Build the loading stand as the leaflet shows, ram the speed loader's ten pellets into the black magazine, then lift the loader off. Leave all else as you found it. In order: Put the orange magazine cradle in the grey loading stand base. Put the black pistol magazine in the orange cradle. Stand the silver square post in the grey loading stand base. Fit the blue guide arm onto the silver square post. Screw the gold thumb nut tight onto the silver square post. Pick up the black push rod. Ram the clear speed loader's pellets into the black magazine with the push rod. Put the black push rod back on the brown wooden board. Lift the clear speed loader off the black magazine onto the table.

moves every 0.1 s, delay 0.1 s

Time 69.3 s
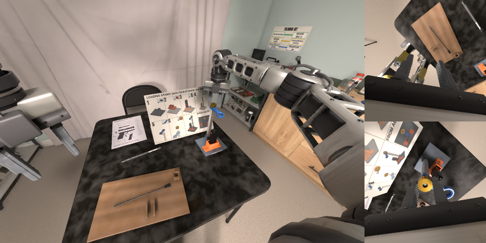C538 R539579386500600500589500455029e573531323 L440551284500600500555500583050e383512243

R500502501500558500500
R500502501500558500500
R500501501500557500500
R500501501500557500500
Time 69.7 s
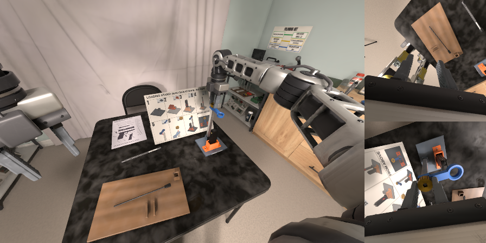C538 R539579386500600500523500403029e573531323 L440551284500600500555500583050e383512243

R500500500500558500500
R500500500500554500500
R500500500500533500500
R500500500500511500500
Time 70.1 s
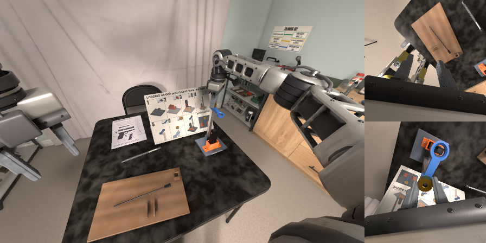C538 R539579386500600500441500419029e573532323 L440551284500600500555500583050e383512242

hold
hold
R500500500500500500515
R500500500500500500512
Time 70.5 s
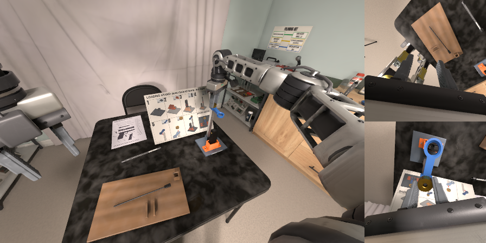C538 R539579386500600500434500425029e573532323 L440551284500600500555500583050e383512242

hold
hold
R500500500500487500500
R500500500500463500500
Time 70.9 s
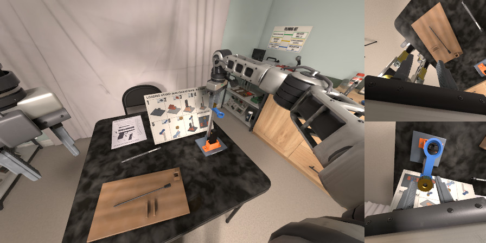C538 R539579386500600500436500424041e573532323 L440551284500600500555500583050e383512242

R500500500500448500500
R500500500500443500500
R500500500500442500500
R500500500500443500500
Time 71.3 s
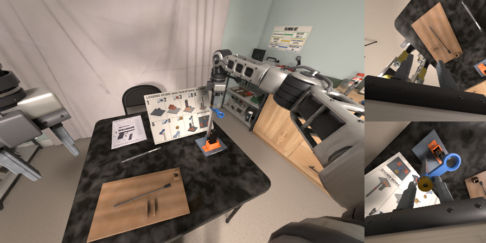C538 R539579386500600500508500400041e573532323 L440551284500600500555500583050e383512242

R500500500500443500500
R500500500500443500500
R500500500500443500500
R500500500500442500500
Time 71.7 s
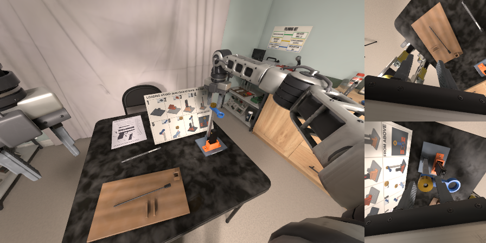C538 R539579386500600500582500442041e573532323 L440551284500600500555500583050e383512242

R500500500501442500500
R500500500501443500500
R500500500500443500500
R500500500500442500500
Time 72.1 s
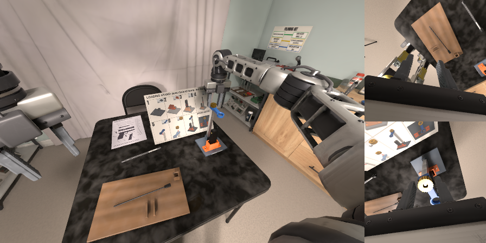C538 R539579386500600500596500526041e574532323 L440551284500600500555500583050e383512242

R500500500500442500500
R500500500500443500500
R500500500500443500500e499496501
R500500500500442500500
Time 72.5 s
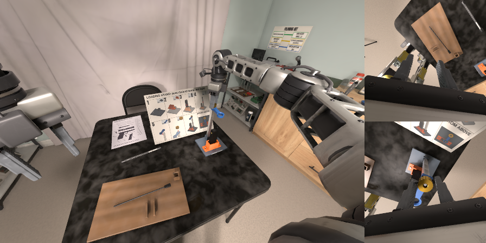C538 R539579386500600500541500591041e573532323 L440551284500600500555500583050e383512242

R500499500500442500500
R500500500500443500500
R500500500500443500500
R500500500500443500500
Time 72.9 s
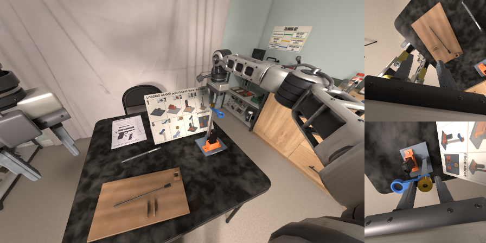C538 R539579386500600500456500590041e574531323 L440551284500600500555500583050e383512242

R500500500500443500500
R500500500500442500500
R500500500500442499500
R500500500500443499500
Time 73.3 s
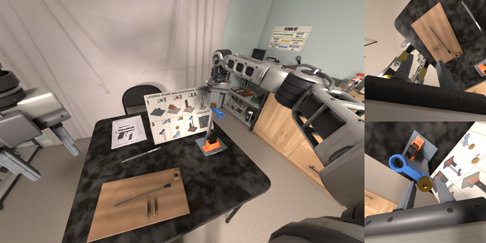C538 R539579386500600500403500523041e574531323 L440551284500600500555500583050e383512242

R500500500500456500481
R500500500500479500500
hold
hold
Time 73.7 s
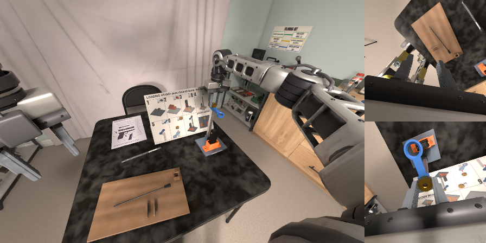C538 R539579386500600500404500472029e574531323 L440551284500600500555500583050e383512242

R500501500500513500500
R500501500500536500500
R499502500500553500500
R499502500500557500500
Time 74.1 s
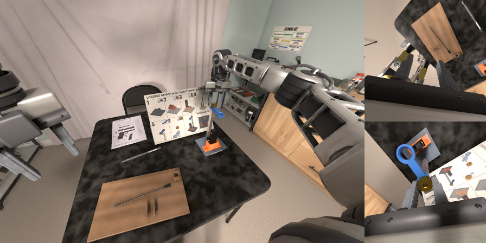C538 R539579386500600500400500508028e574531323 L440551284500600500555500583050e383512243

R499502500500557500500
R499502500500557500500
R499502500500558501500
R499502500500558501500e501498499
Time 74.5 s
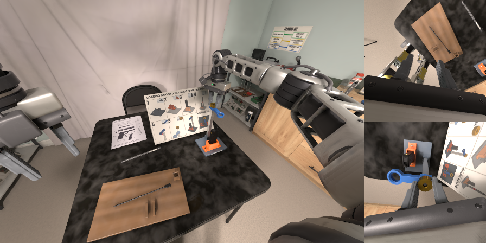C538 R539579386501600500442500582028e573531323 L440551284500600500555500583050e383512243

R499502500500557500500
R499502500500557500500
R499502501500558500500
R499502501500558500500
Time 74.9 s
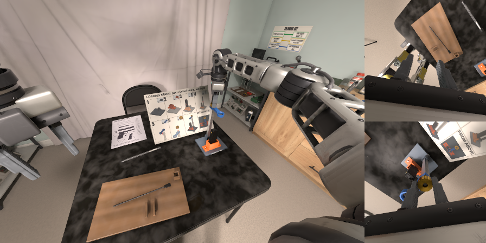C538 R539579386500600500526500596028e573530323 L440551284500600500555500583050e383512243

R499502501501557500500
R499502501501557500500
R499502501501558500500
R499502501501558500500
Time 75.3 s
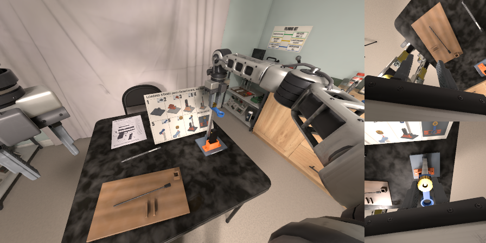C538 R539579386500600500591500541028e573530323 L440551284500600500555500583050e383512243

R499502501500557500500
R499502501500557500500
R499502501501558500500
R500502501501558500500
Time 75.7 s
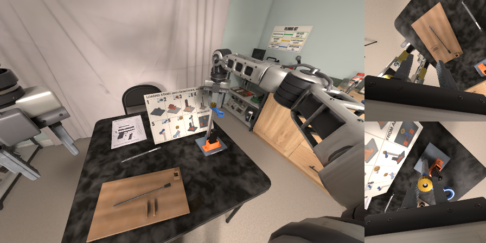C538 R539579386500600500590500456028e573531323 L440551284500600500555500583050e383512243

R500502501500557500500
R500502501500557500500
R500502501500558500500
R500501501500558500500
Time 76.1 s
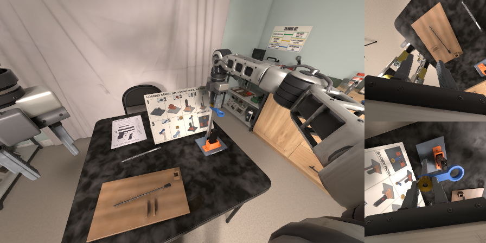C538 R539579386500600500523500403028e573531323 L440551284500600500555500583050e383512243

R500501500501558500500e502498500
R500500500501558500500
R500500501500544500500
R500500500500521500500
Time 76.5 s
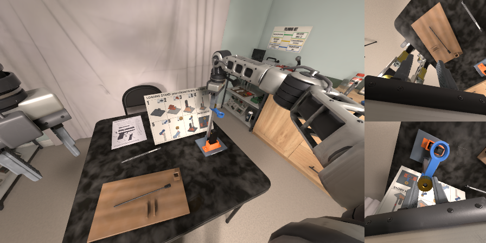C538 R539580386500600500442500419028e573532323 L440552284500600500555500583050e383512242

hold
hold
R499500500500500500515
R500500500500500500512
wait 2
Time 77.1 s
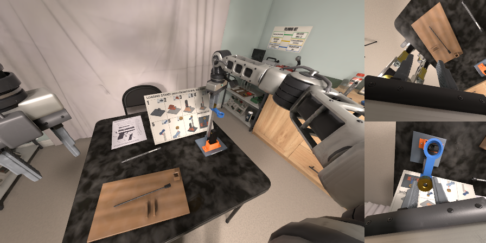C538 R539580386500600500433500425028e573532323 L440552284500600500555500583050e383512242

hold
hold
R500500500500496500500
R500500500500475500500
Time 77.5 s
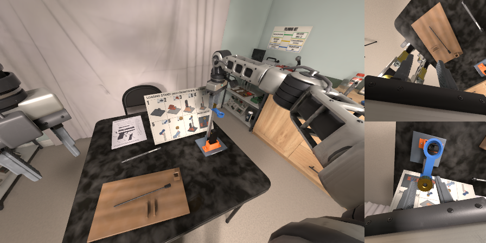C538 R539580386500600500433500425040e573532323 L440552284500600500555500583050e383512242

R500500501500454500500
R500500501500445500500
R499500500500443500500
R500500500500443500500
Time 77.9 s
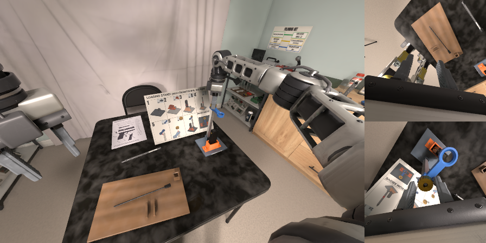C538 R539580386500600500486500401040e573532323 L440552284500600500555500583050e383512242

R500500500500443500500
R500500500500443500500
R500500500500443500500
R500500500500443500500
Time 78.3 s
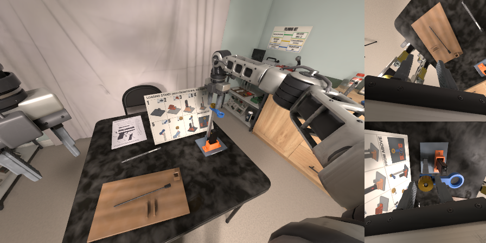C538 R539580386500600500567500426040e573532323 L440552284500600500555500583050e383512242

R500500500500443500500
R500500500500443500500
R500500500500443500500
R500500500500443500500
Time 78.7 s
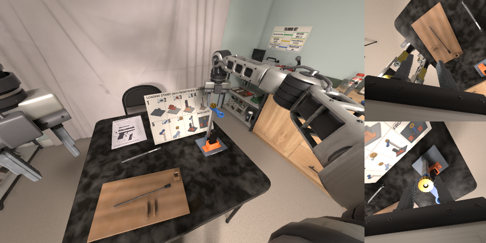C538 R539580386500600500600500503040e573532323 L440552284500600500555500583050e383512242

R500500500500443500500
R500500500500443500500
R500500500500443500500
R500500500500442500500
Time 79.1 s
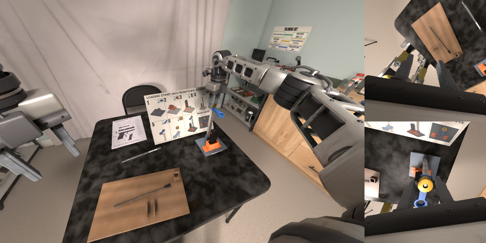C538 R539580386500600500561500579040e573532323 L440552284500600500555500583050e383512242

R500500500500442500500
R500500500500443500500
R500500500500447500481
R500500500500467500500
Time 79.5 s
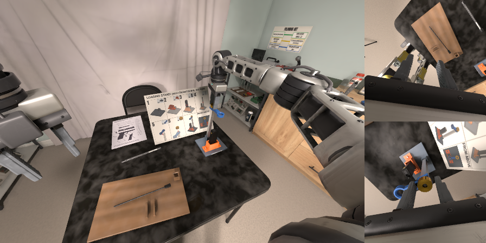C538 R539580386500600500478500598040e574532323 L440552284500600500555500583050e383512242

hold
hold
R500500501500504500500
R500500501500524500504
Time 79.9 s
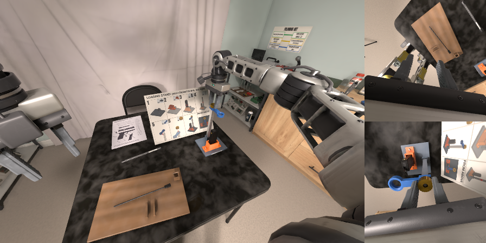C538 R539580386500600500451500587029e574532323 L440552284500600500555500583050e383512242

R500501501500546500500
R500501501500556500500
R500501500500558500500e499497500 Le501500500
R500502500500559500500
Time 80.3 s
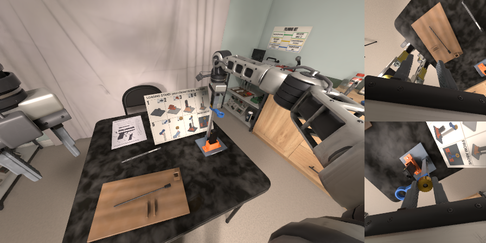C538 R539580386500600500506500600029e573532323 L440552284500600500555500583050e383512243

R500501500500558500500
R500501500500557500500
R500501500500557500500
R499501500500557500500
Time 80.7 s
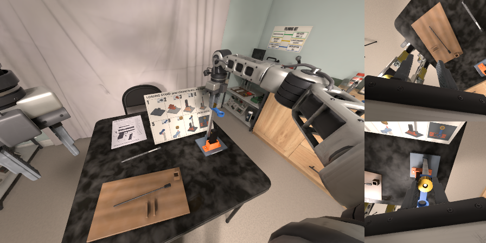C538 R539579386500600500581500559029e574530323 L440551284500600500555500583050e383512242

R499501500500557500500
R500501500500557500500
R500501500500557500500
R499501500500557500500
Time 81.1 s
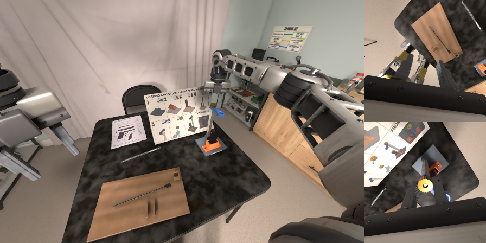C538 R539579386500600500597500476029e573531323 L440551284500600500555500583050e383512242

R499501500500557500500
R499501500500558500500
R500501501500558500500
R500500501500557500500
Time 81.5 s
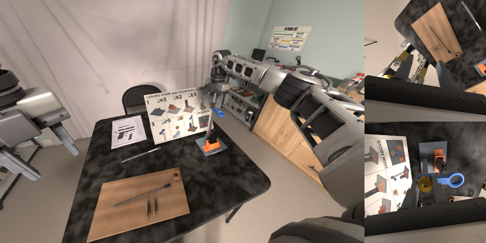C538 R539579386500600500543500410028e573531323 L440551284500600500555500583050e383512242

R500500501500559500500
R500499501500559500500
R500499500500554500500e500497500
R500499500500534500500 Le500503502
